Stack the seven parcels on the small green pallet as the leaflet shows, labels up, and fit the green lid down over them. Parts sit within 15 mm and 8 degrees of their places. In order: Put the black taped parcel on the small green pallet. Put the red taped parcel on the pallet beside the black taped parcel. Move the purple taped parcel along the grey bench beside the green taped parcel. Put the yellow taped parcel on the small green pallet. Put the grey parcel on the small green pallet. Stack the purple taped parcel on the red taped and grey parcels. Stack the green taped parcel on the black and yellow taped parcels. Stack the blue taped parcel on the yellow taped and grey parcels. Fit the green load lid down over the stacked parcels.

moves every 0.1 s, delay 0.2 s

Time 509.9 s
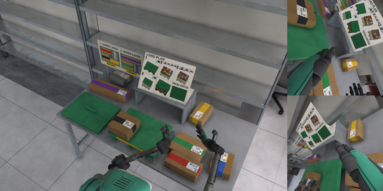C544 R561838508408518535539533586030t556604574i527643597m504653602r483645597l460623585e566854396 L542836508585526547553452430030t556396574i527356597m504347602r482355598l460377585e451865469

R499516473496511500500 L493519487499512500500
R499520466495513500500 L491524485499514500500
R498523462495515501500 L490526483499515500500
R499525460495516501500 L489528483499516500500e468525501
R499525460494516501500 L489528483499517500500e466523501
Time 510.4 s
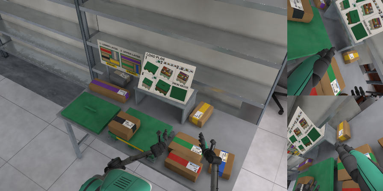C544 R562848495417521552556539573030t556604574i527643597m504653602r483645597l460623585e576864373 L539846501592526529538451422030t556396574i527356597m504347602r482355598l460377585e441877469

R500524461494515502500 L489528484499517500500e466521499
R501525463495515502500 L489528485499516500500e468520497
R502522467496514502500 L490525487500514501500
R502519472496512502500 L491522489500512501500
R502515480497508502500 L494517492499510500500
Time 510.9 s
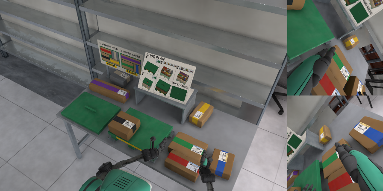C544 R564861476434525571573546551030t556604574i527643597m504653602r483645597l460623585e579862347 L535860492596527502515450415030t556396574i527356597m504347602r482355598l460377585e425887468

R502512486497506501500 L495513495499507500500
R501507493 L497508498
hold
hold
hold
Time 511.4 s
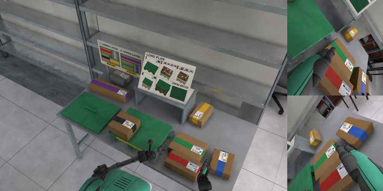C544 R565866470441527576576549542030t556604574i527643597m504653602r483645597l460623585e579860339 L533866489596527492507450414030t556396574i527356597m504347602r482355598l460377585e419890467

R499508498 L499508499500501500500
R499517497500501500500 L498518498500502500500
R499528495499502500500 L498529498500502500500
R500533495499503500500 L498533498500502500500e483510492
R501535494499503501500 L498535498500502500500e483509492
R500532495 L499531498500502500500
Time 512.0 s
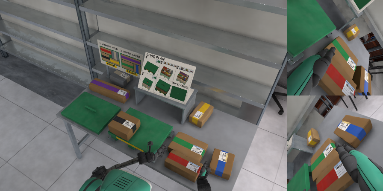C544 R565874469442527577577549540030t556604574i527643597m504653602r483645597l460623585e578861337 L532874488596527490505450414030t556396574i527356597m504347602r482355598l460377585e414894464

R496523498500501500500 L503523496500502500500
R492513503 L507513494499502500500
R486504508501500501500e501506508 L513504490499502499500
R482501511501499502500 L517501487499502499500
R482499511501498501500 L517499487500502499500
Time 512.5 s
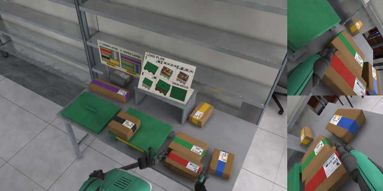C544 R563886468444527579578550538030t556604574i527643597m504653602r483645597l460623585e577864337 L534886486595527486502449414030t556396574i527356597m504347602r482355598l460377585e413897461

R484499510500498501500m500501500 L515499488499502499500
R486499508m500498503 L513499490i500503504m500502503
R488499506m500496506 Li500504505m500503504
Rm501496506r500495507 Li500504505
Rm501494508r500494508 Li500506507m501505506l500504505
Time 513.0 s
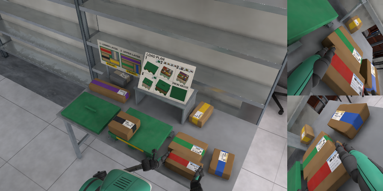C544 R559886471445528579578550537034t556604574i527648591m504658596r482649592l460626581e577866340 L539886484595528487503450413034t556396574i527352591m504342596r482351592l460374580e418898460

Ri501494507m501492509r500495507l500496505 Lm501506507r501505507
R490494504i501494508r500494507l500495506 L507494492i500506508m501506508r501506507l500505506e500497501
R490486504i501493509m501492509r500494507 L507486492i500507508m501508510r501508510e503495504
R489477504i500492509r500494508l500494507 L507477492i501507509m501509511r501509510l500506507
R488472503i501491510m501492509r500492509 L507472492i501508510m501510511r502509510l501506507
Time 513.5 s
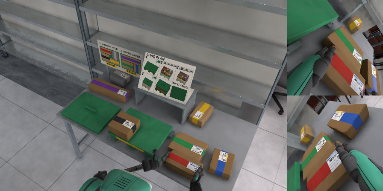C544 R559886472446529579579550536034t556604574i527648592m504657597r482649593l460626581e578866340 L539886484595529488504450414034t556396574i526352591m504342597r482351593l459374581e418897461

R488470504i501490511m501492509l501493508 L507470491m501510511r502509510l501506507
R488471504m501491509 L508469490i501510511m502509510r502509510l502506507
R487470506i501491510m501492509r502491509l502493508 L508469491i501510512m502510511l502506507
R486470507i500490511m501492509r502490510l502493508 L508468492i501511512r502509510l502506507e510489507
R485467509504494504500m501492509l502492509 L507466493m502510511r502509509l502506507e510487508
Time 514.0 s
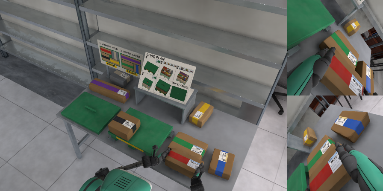C544 R560874471447529579579550535032t556604574i527645595m504655599r481647595l459624583e579863341 L539874484595529488505449414032t556396574i526354594m504345600r482354595l459376584e423893464

R484463511i500489511m501491510 L507463495i502510510m502510511r502509509e511486508
R482458513r502491510 L507458497m502510510r502509509l502506507e514485509
R481451516l502492508 L506450499i501511511m502509509e516480510
R481449517i500490510m500491509r502490510l502492508 L506447500i501512512e517477510
R481450517 L506449499m501510510
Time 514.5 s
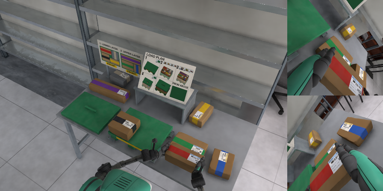C544 R559857473447530579580550535030t556604574i527644596m505654601r482645596l460623585e580860349 L537858487595529489506449414031t556396574i527355595m504346601r482355597l460377585e428884470

R481459515 L506458497
R482468513r502491509 L507467495i501512512r501509509l501507506
R483480510 L509479493
R484490508i499491510r503491510 L510488490i501513512m501510510l501505505
Ll501506506
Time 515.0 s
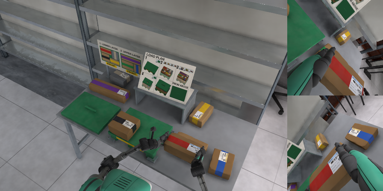C544 R557838478447530580580549534030t556604574i527643597m505653602r482645597l460623585e580856360 L536838491595530489506449414030t556396574i527356596m505346602r483355597l460378586e433873474

R484497506
Ri499491509r503492509 Li501513512
R484498506504493505500r503492508 Li500513513
Ri499492508 B501504499
Rm500492509l502493508 B504512499
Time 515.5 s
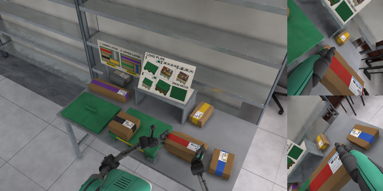C544 R557837478447530580580549534030t556604574i527644597m505653602r482645597l460623585e580856361 L535837492595529490506450414030t556396574i527356596m504347602r483355598l460378586e434873474

Ri499491508 Ll502506506 B507521499
Rr503490509 B510529500
Ri499490510m500492509 B512536500
Ri499490510r503490510 B515544500
Rm500493508r503489510l503492508 Li501514513 B517551499
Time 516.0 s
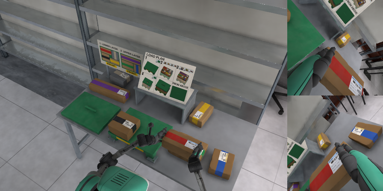C544 R551837485447530580580550534030t556604574i527644596m504654602r482645597l460623585e573856370 L530837499595529489506450414030t556396574i527356596m504347602r482356598l460378586e426873483

Rm500492508r503489511 Lr501508508 B519557499
Rm500491509 B521561499
Rr503490510 Li500514513 B523566499
Rm500492508r503489511 Ll501506507 B524569499
Ri498490510 Lr501507508 B524571499
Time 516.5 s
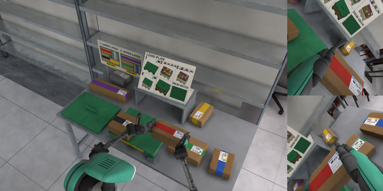C544 R533837507448530580580550534030t556604574i527644596m505654602r482645597l460623585e553856393 L511837521595529489506450414030t556396574i527356596m505347602r483356598l460378586e407873507

R483497507m500491508 Ll501505506 B524572499
B524572499
Rr503490511 Ll501505505 B524570499
Rm499491509l502493507 B523567499
Rm499490510 B522564499
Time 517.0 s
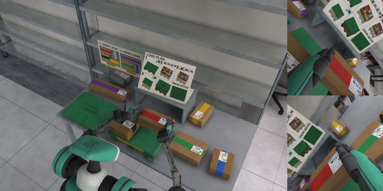C544 R509837536448530580580549534030t556604574i527643597m505653602r483645597l460623585e529856422 L487837550595529489506450414030t556396574i527356596m505347602r483355598l460377586e383873536

Rr503491509 B520560500
Rr503490510 B519555500
Li500515514r500507507 B516548500
Rr503491509 B514540499
B511533499
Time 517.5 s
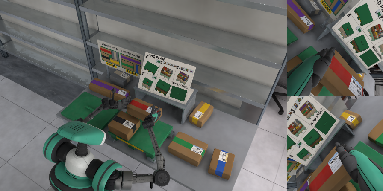C544 R489837561448530580580549533030t556604574i527643597m504653602r482645598l460623585e509856445 L467837575595529489505450414030t556396574i527356596m505347602r483355598l460377585e364873560

Ll502505505 B509525499
Rm500490510 B505516500
B502507500
Rm500490511 Lm500509509
hold
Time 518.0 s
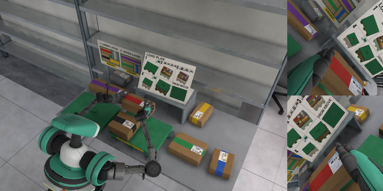C544 R480837572448530580580550533030t556604574i527643597m504653602r482645598l460623585e502856454 L458837586595529489505450414030t556396574i527356596m504347602r482355598l460377585e356873569

Ri499491510m500491510 Lr501507506
Rr502491508 Lm501509509
Rm500492509 Ll501504505
Ri499492509r502490509 L510497487r501508508
Ri499491509m500490510 Li500516514
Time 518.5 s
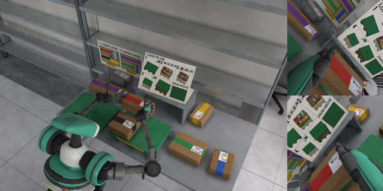C544 R480837572448530580580550533030t556604574i527644597m504654602r482645597l460623585e502856454 L458837586595529489505450414030t556396574i527356596m504347602r482356597l460378585e356873569

Rr503489510 Ll501504504
Rm500491509r503490509 Ll501505505
Ri499492508
R484502507m500492508r503491509 L510500488l502504504
R485509509r502492509 L511508489499507495500i501516515r501508508
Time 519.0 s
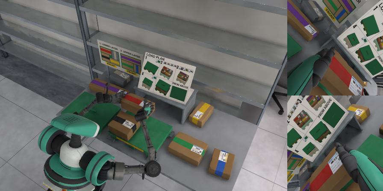C544 R480837572448530580580549533030t556604574i527643597m504653602r482644597l460623585e502856454 L458837586595529489505450414030t556396574i527356596m504347602r482356598l460378586e356873569

R486519510505493504500m500492508 L511517491500507495500
R486526511506493504500m500491508r502490510 L511525492500507495500r501508509
R486530511506493505500 L510529492500507495500m501508509
R485530511506492505500r503490510l503493507 L510530492r501507508l501504504
R485527511m500490509 L510526491499507496500r501506507
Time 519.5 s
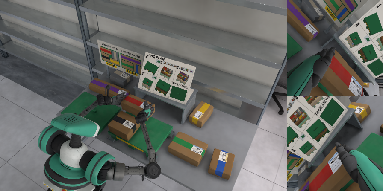C544 R481846573448528581580549535030t556604574i526644596m504653602r482645597l460623585e501861451 L459845587595530489506451413030t556396574i527356597m504347602r483356598l461378586e353879567

R485522510505493504500m500489510 L510520491499507496500
R484513508 L510513489m501509509
R484505507 L510505488499507495500r501509509l500503504
hold
L510497487m501508508
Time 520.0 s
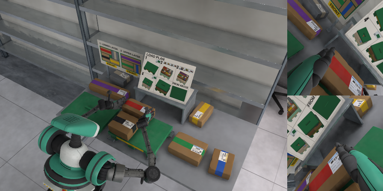C544 R481858575447527580579549536030t556604574i526644597m504653602r482645597l460622585e500865449 L459857589595530490506453412030t556396574i527356597m504347602r483355598l461378585e349885565

Ri499491508 Li500516514m501507507r501507507
R484497505 L510498487
R483500502m501490510 L509501484m501508507r500506506l501503503
R482503498i500491508 L508504480r500505505e497506496
R482506497 L508507478r500506506
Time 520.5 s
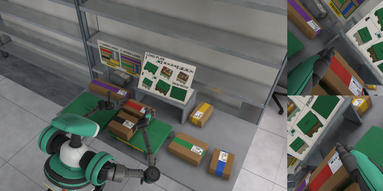C544 R481858575447527581579549536029t556604574i527643597m504652602r483644598l460622585e500865448 L459858588595530491506453412030t556396574i527357597m504347602r482355598l460377586e349885564

R482506497i499492508m500490511 L508507479m501509508
R483507500i499493508 L509508482i500517515m501507508
R484506503m500491510 L509507485r501506506
R485503505i499492509r502491510 L510505486
R485502506m500492509 L510501487m501508508
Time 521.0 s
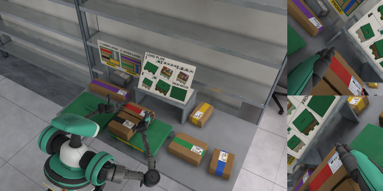C544 R480863571447526581579549536030t556604574i527643597m505653602r483645598l461622585e500865444 L458862585595530491506453412030t556396574i527356596m504346602r482355597l460377585e346888563

Rm499492508r501491509l501494506
Rm499490510r500492508 Lm500508508
Rm498488511l500494506 Lr499506506l499503503
R487501505503494505500m498491509r500492508 L509500489497506496500m499508508
R491501503502496503500i497492508m498492508r500492508l499494506 L505500493498504498500i498518516
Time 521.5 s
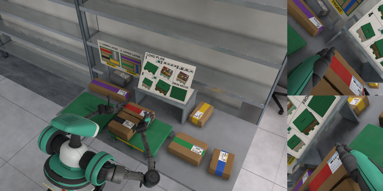C544 R480863571447527581580548536029t556604574i528643597m505653603r484644598l462622586e500865443 L458863585595530491506454411030t556396574i528356596m505347602r483355598l461377585e346888563

R496500501501498502500m498493507 L502500496499503498500m499508508
R499500500501498502500i497493506m498493507r499493507e501497497 L499499499499503498500m499507508r499505505
R502499497m499494506r500494506 L495499501498505497500m499506506l499500500
R506499494m499495505r500495505l500499502 L490498503497508496500m499504504l500498498
R507496493i499499501 L488495504497508496500i499510508r500496496l500497497
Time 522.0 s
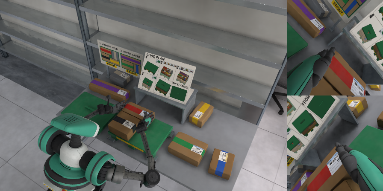C544 R481863570449528581581547535025t556604574i526638602m504648608r482640603l460618590e500864442 L456863586595530492507454411024t556396574i527363603m504353609r482361603l460380588e344888563

R505491495m499498501r500498501l500503496 L491490503498506496500m500495495r500494495e487497504
R504483497501498501500i502506495m500504496r500500499l500505494 L495482501499504498500i499501501m501492492r500495495
R505473498i502506495m501507493r500506494 L498473500499502499500i500498498
R511467496499499501500i502505495m501508492r500508492 L500467502i501490491r500498497
R521466493497500502500r500507493 L503468503500499500500i501489489m500499498r500497497
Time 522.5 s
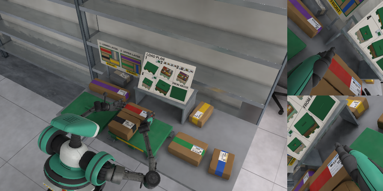C544 R484857568446526580579548538027t556603574i526642599m503649607r483638605l460622586e501862440 L452856587595526483498452412023t556397574i525370609m504348604r482357600l460377585e341886565

R535470489496500504500 L505473505500498500500i501491492
R546476486494499505500 L506480506499498501500i500495495
R553483484493498505500 L507487507499498501500i500497498r500499498
R555489483493499504500e502490506 L508493507499497500500r500500499
R553493484493499504500e502490509 L507498506499497500500r500501500
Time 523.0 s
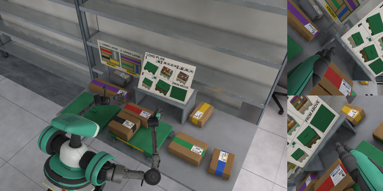C544 R502844563443530577575556535030t556604574i527643597m504653602r483645598l460623585e502857443 L455844590595527485500451413029t556396574i527357597m504347602r482354597l460377585e348879568

R548495485494499504500 L506498506500497500500
R540497488495499504500 L505499505500498501500
R530498491496500502500 L504500504
R519499495497500501500 L502500503499499500500
R508499498
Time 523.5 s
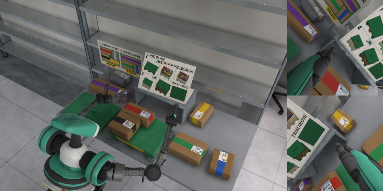C544 R525842558439533572571564530030t556604574i527643597m504653602r483645598l460623585e502853449 L458844593596527489504450414030t556396574i527356597m504347602r482356597l460377585e352877568

hold
R500499499
hold
hold
hold
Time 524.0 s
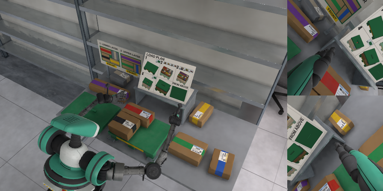C544 R527842557439534572571564529030t556604574i527643597m504653602r483645598l460623585e502852450 L458844593596527489504449414030t556396574i527356597m504347602r482356597l460377585e352877568

B500502500
B501507500
B502515500
B503523500
B504532501
B505540501
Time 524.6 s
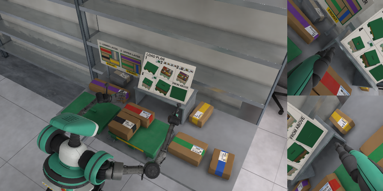C544 R524842560439534572571564529030t556604574i527643597m504653602r483645598l460623585e498852453 L454844596596527489505449414030t556396574i527356597m504347602r482356597l460377585e348877572

B506547500
B507554500
B508560501
B508565501
B509569501
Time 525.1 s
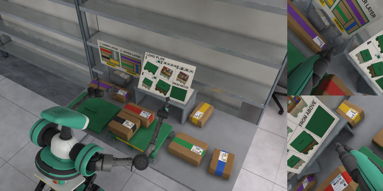C544 R504842576439534572571564529030t556604574i527643597m504653602r483645598l460623585e479852469 L435844612596527490505449414030t556396574i527356597m504347602r482356597l460377585e328877587

B509573501
B509575501
B509576501
B510575501
B510574501
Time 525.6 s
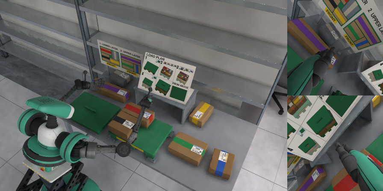C544 R474842600439534571571564530030t556604574i527643597m504653602r483645598l460623585e450852493 L405844636596527490505449414030t556396574i527356597m504347602r482356597l460377585e299877610

B509572501
B509570500
L500499499 B508565501
B508560501
B507554501
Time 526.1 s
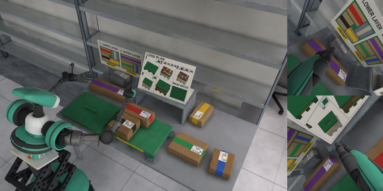C544 R446842624439534571571564530030t556604574i527643597m504653602r483645598l460623585e422852516 L376844659596527490505449414030t556396574i527356597m504347602r482356597l460377585e271877633

B506548500
B505540500
B504533500
B503524500
B502515501
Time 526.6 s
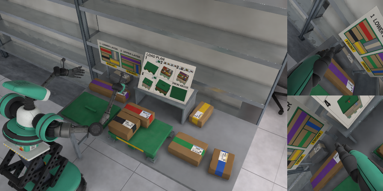C544 R428842638439534571571564530030t556604574i527643597m504653602r483645598l460623585e404852530 L358844674596527490505449414030t556396574i527356597m504347602r482356597l460377585e252877648

B501506501
hold
hold
hold
hold
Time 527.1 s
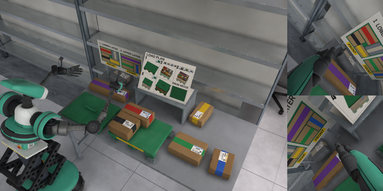C544 R425842641439534571571564530030t556604574i527643597m504653602r483645598l460623585e401852533 L355844676596527490505449414030t556396574i527356597m504347602r482356597l460377585e249877650

hold
hold
hold
R502508502 L502507503
R505517506 L504517507
